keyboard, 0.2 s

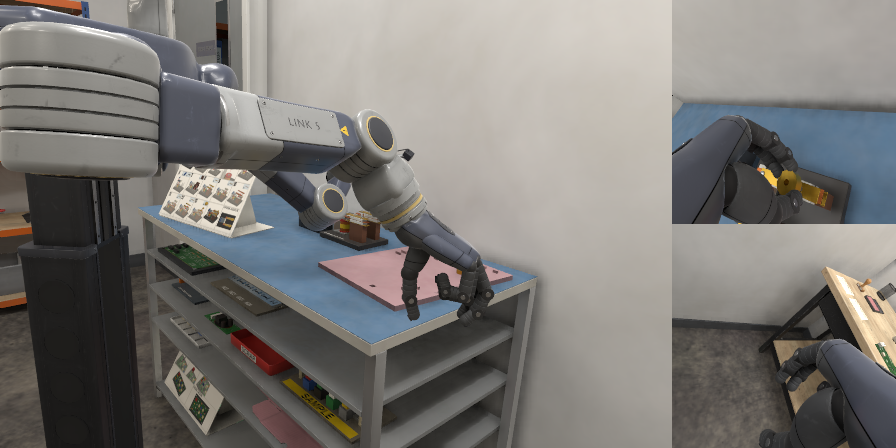R 143 253 553, 1 100 0, 100 -1 -3, 49, tips 15 14 125, 24 79 126, 6 78 125, -10 40 66, -21 40 60. L 139 301 1420, 5 100 3, -8 3 -100, 18, tips 15 -29 124, 24 -61 125, 6 -64 125, -10 -43 56, -22 -42 51. Base. Camera 428, 1 25 97, 100 -4 0

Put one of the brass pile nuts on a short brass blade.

L> f4 x15
